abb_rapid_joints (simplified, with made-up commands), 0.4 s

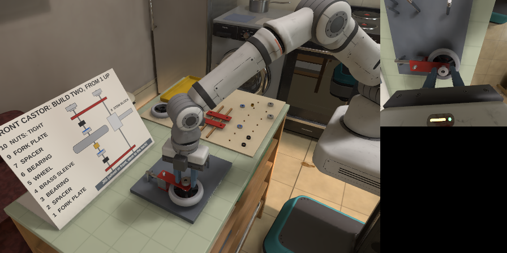R joints -58 50 73 0 57 132, 412 560 886, 0 0 -100, -96 -27 0, 34. Torso joints 480. Camera 87 975 1453, 48 -65 -59, -81 -59 -1
MoveAbsJ [-57.9,49.8,73.3,-0.2,56.8,132.4], v10, fine, tool0;
g_MoveTo 34.3;
Set_torso [480.0];

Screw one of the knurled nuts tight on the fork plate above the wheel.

MoveAbsJ [-57.8,50.0,72.9,-0.1,56.9,76.2], v10, fine, tool0;
